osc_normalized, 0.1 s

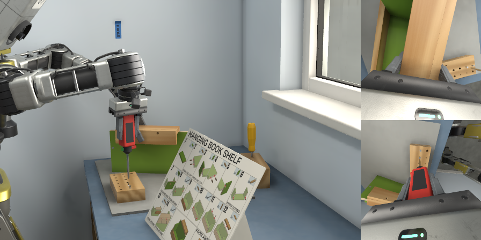R 403 -61 221, -3 17 -98, -99 -15 0, 42. L 526 126 159, 35 -23 -91, -58 -82 -1, 76. Base. Camera -93 -1554 613, 41 89 -22, 91 -42 -3

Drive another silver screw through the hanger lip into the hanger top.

[0.001, -0.002, -0.026, 0.000, 0.000, 0.000, 0.42, 0.000, 0.000, 0.000, 0.000, 0.000, 0.000, 0.35, 0.000, 0.000, 0.000]
